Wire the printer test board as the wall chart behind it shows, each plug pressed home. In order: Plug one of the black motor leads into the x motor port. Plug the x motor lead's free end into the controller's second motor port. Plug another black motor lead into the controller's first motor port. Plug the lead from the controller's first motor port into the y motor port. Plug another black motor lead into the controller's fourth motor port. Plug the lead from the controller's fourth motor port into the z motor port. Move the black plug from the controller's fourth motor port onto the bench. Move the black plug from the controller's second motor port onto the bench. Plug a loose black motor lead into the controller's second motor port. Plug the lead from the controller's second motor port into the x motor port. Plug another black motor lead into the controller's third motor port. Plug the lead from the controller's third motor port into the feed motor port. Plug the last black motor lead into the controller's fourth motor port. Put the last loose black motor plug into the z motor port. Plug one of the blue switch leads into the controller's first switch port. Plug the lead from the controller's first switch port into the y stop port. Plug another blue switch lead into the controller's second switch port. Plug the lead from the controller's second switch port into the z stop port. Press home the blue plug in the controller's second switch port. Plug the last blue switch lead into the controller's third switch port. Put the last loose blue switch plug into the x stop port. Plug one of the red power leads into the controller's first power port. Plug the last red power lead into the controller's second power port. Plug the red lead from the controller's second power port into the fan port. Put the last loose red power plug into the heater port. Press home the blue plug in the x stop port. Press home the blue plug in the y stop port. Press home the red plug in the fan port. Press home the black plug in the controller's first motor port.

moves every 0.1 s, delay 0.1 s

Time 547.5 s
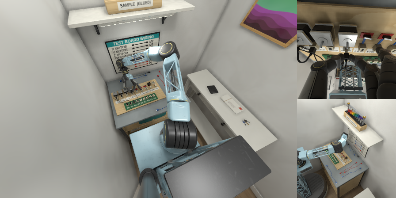C557 R457705412524582448592498540007t500483675i530594676m500514677r470595676e537598406

R500503499
R500504500
R500504501
R500504500
R500503500
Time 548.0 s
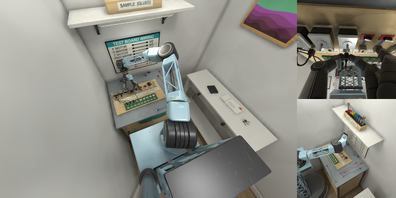C557 R457707412525582448592498540007t500483675i530594676m500514677r470595676e535600407

R500504499
hold
hold
hold
R500502500t500526487m500461477
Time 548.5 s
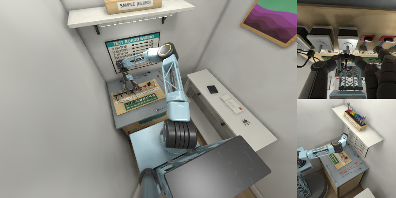C557 R457708412525582448592498540007t500484675i530594676m500514677r470595676e535600407

R500503500m500460476
R500505499t500527486
R499506499
R500507499
R500508499
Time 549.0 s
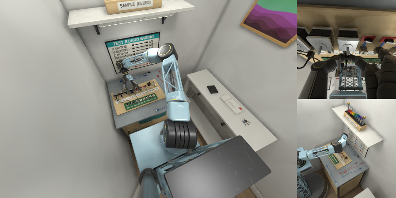C557 R457709412525582448592498540007t500484675i530594676m500514677r470595676e535601407

R500507499
R500506499
R500506499
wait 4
R500505499
R500503499
R500502499
R500500499
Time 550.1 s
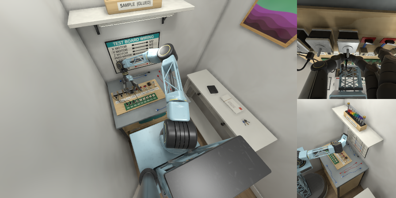C557 R457709412525582448592498540007t500484675i530594676m500514677r470595676e534601407

R500499499
R501499499
hold
hold
R500499500
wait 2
R500498500
hold
R500497499
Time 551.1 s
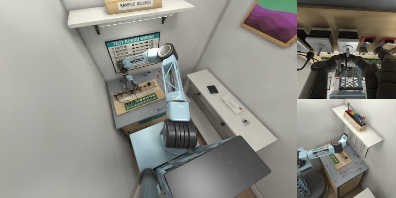C557 R457709412525582448592498540007t500484675i530594676m500514677r470595676e535601407

hold
R500498500
hold
hold
hold
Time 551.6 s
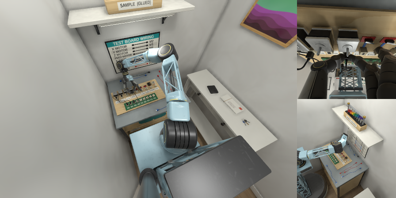C557 R457709412525582448592498540007t500484675i530594676m500514677r470595676e535601407

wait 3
Rt500526487m500459475
hold
hold
R500497500
R501495500
R501493500
R500492500
R500491500
R500493500
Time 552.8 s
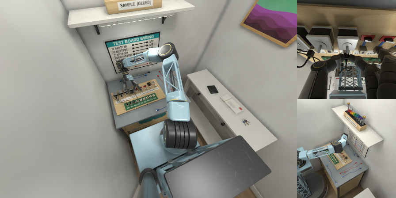C557 R457707412525582448592498540007t500484675i530594676m500514677r470595676e536600407

R500495500
R500496500
hold
hold
hold
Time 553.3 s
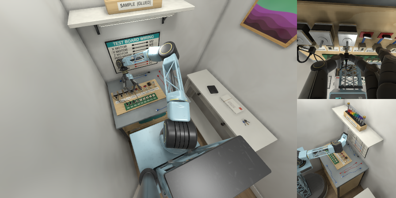C557 R457704412525582448592498540007t500484675i530594676m500514677r470595676e536598406

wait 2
R500502500
R500503500
R500504499
R500504499
R500505499
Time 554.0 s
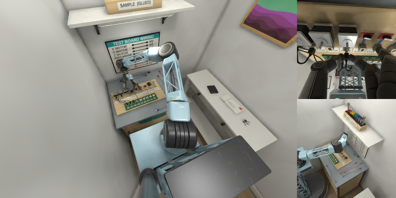C557 R457706412525582448592498540007t500484675i530594676m500514677r470595676e536599407

R500505500
R500505500
R500506500
R500506501
R500506501
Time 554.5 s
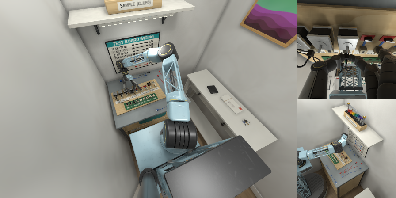C557 R457708412525582448592498540007t500484675i530594676m500514677r470595676e535600407

R500507500
R500509500
R500508500
R501506500
hold
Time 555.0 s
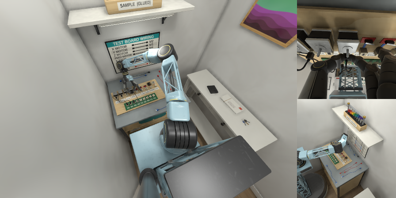C557 R457709413525582448592498540007t500484675i530594676m500514677r470595676e534602407

hold
hold
hold
R500504500
R500502500
R500501500
R500499500
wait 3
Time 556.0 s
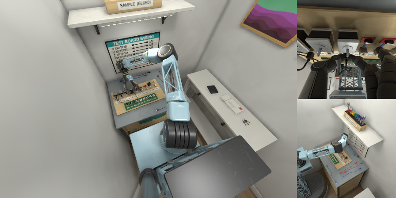C557 R457709412525582448592498540007t500484675i530594676m500514677r470595676e535601407

Rt500514494m500478490
Rt500501500m500499500
R500500500t500499500m500501500
hold
Rt500499499
Ri500502499m500500499r500502499
Rt500497500m500503500
Rt500497500m500503500
Rm500502500
Ri500513493m500501500r500514492
Ri500516491m500501500r500519489
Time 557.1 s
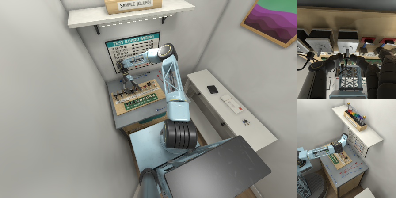C557 R457709412525582448592498540017t500479675i530596675m500519678r470597675e535601407

R500500499t500499501i500520488r500519488
R500499499r500514490
R500498500i500510493r500510492
R499496501i500507494
R498494503
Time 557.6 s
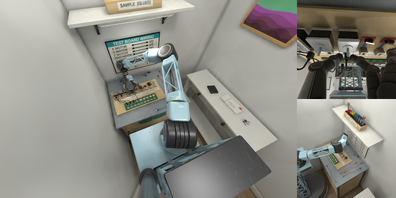C557 R457709412525582448592498540019t500477676i530620661m500520678r470622659e535601407

R498489504t500497500i500503497m500503500
R498483506r500501499
R497476508i500501499
R496472510
R495471510
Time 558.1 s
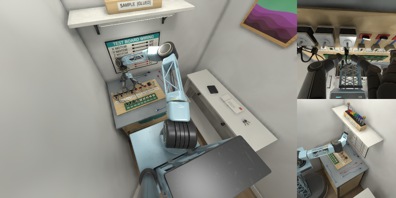C557 R456702415525582448592498540024t500475676i530624657m500523678r470624657e534598406

R495473509
R495480506
hold
R499498500
hold
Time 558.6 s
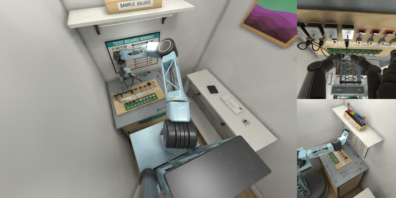C557 R454690418525582448592498540025t500475676i530624657m500523678r470624657e533593405

hold
R503496502503501500500t500498500m500503500
R507492505506501501500
R513486508510500501500m500502500
R516484510513500501500
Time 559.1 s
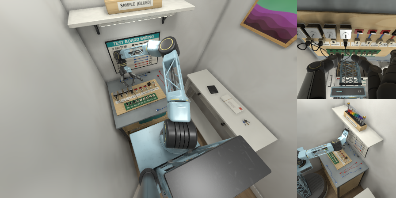C557 R456688420524586454592495539029t500473676i530624657m500525678r470624657e536587404

R517483513515501500500
R517485514516501500500
R516487516516501500500
R516489517516501501500
R517493517516501501500
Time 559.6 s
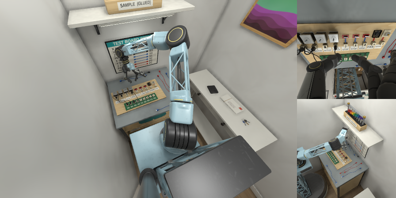C557 R465681429523595479593486535029t500473676i530624657m500525678r470624657e545570397

R518496517516501501500
R517499519515501500500
R517500521515501500500
R517502523516501500500
R517503523516500501500
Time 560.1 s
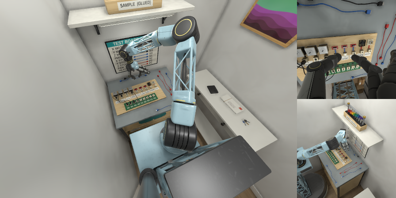C557 R474681440522597505593478529029t500473676i530624657m500525678r470624657e551560391

R517505524516500501500
R518507524516501501500
R519507526516501501500
R520507527516501500500
R519509528516501500500
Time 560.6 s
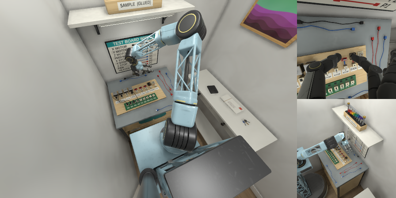C557 R483684454521593531594472520029t500473676i530624657m500525678r470624657e553554388

R517510527516501501500
R517511527517500501500
R517510528516500500500
R515512529514501500500
R514515530512501500500
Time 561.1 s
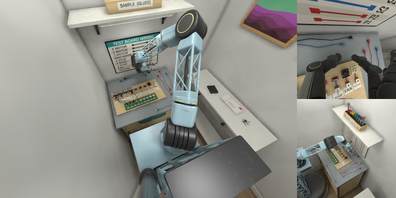C557 R491688467520583552594469513029t500473676i530624657m500525678r470624657e552554387

R514520532511501501500e503523514
R513524533510500501500
R512529534509500500500
R510530533508500500500
R509528530508501500500
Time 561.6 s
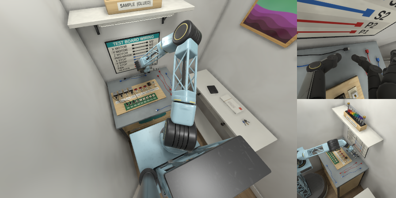C557 R497700484520573565594468507029t500473676i530624657m500525678r470624657e553566394

R510525527507501500500
R508519520505500500500e504525510
R505512513504500500500
R503506506
hold
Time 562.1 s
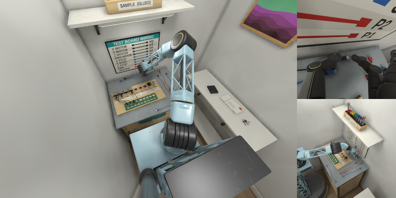C557 R501709495521567571595468503029t500473676i530624657m500525678r470624657e553579400

hold
hold
R499505503
R498511505
R498515505
R500513503
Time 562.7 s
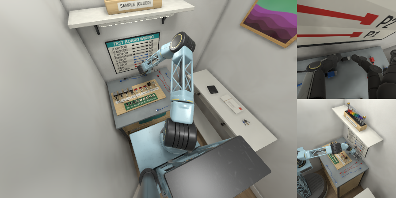C557 R501712496521567571595467503029t500473676i530624657m500525678r470624657e552582401

R501509501
R501505501
R503502499500501501500
R506500495500503501500
R509500493500508501500
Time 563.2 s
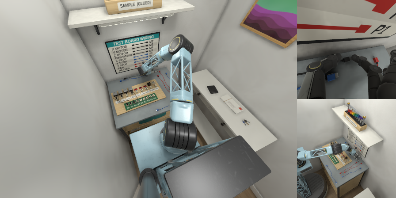C557 R501716497521567571595468502029t500473676i530624657m500525678r470624657e552585402

R510500492499513502500
R511500493499517503500
R513499493498519503500
R513500493498518503500e498507502
R512501493498517503500
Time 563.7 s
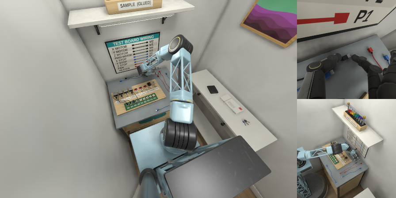C557 R508716493535570562594473477029t500473676i530624657m500525678r470624657e551586403

R510501494499514502500
R507500496499510501500
R503500497499505500500
R501500499
hold
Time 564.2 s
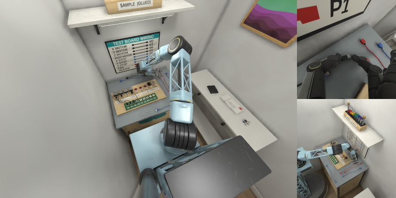C557 R512716490544572554589475462029t500473676i530624657m500525678r470624657e551588403

Rt500499500
hold
hold
R502500500
R504500500
R507500500
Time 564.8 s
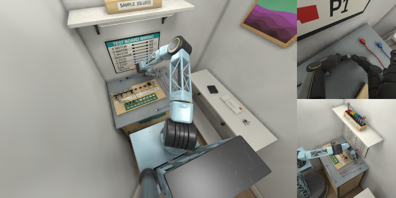C557 R512716490544572554589475461030t500472676i530624657m500525678r470624657e550588403

R509499500
R510499500
R510500500
R509501500
R508500500
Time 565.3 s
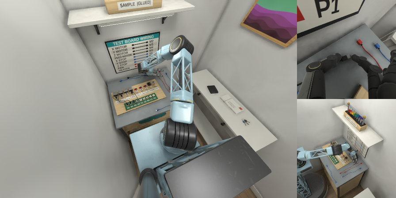C557 R516716490544572554589475461030t500472676i530624657m500525678r470624657e553587403

R507500500
R505500500
R503500500t500501500
hold
hold
